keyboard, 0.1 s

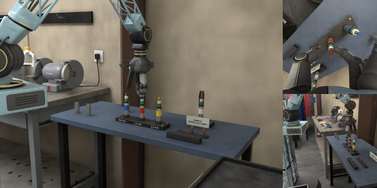R -3 291 1413, 0 100 0, -27 0 96, 20, tips 0 -23 176, 30 125 157, 0 21 178, -30 122 159. Camera 449, 0 20 98, 100 0 0

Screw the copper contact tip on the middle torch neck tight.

> d5
